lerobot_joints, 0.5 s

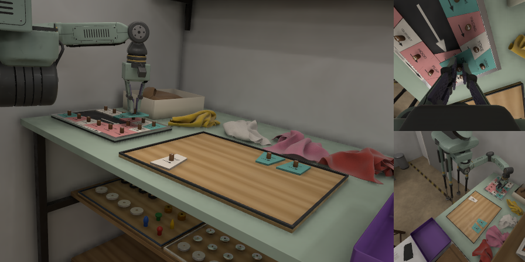R joints -90 99 79 109 77 97 81, 607 259 80, 0 0 -100, 98 -21 0, 11. Torso joints 542. Base. Camera 97 -746 319, 60 76 -26, 80 -59 9
{"j1.pos": -89.8, "j2.pos": 99.4, "j3.pos": 79.3, "j4.pos": 108.9, "j5.pos": 77.4, "j6.pos": 97.0, "j7.pos": 81.4, "grip.pos": 9, "t1.pos": 541.6, "forward.pos": 0.0, "left.pos": 0.0, "turn_left.pos": 0.0}

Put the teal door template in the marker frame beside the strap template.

{"j1.pos": -97.1, "j2.pos": 96.6, "j3.pos": 81.4, "j4.pos": 108.7, "j5.pos": 80.9, "j6.pos": 96.4, "j7.pos": 89.6, "grip.pos": 6, "t1.pos": 541.6, "forward.pos": 0.0, "left.pos": 0.0, "turn_left.pos": 0.0}
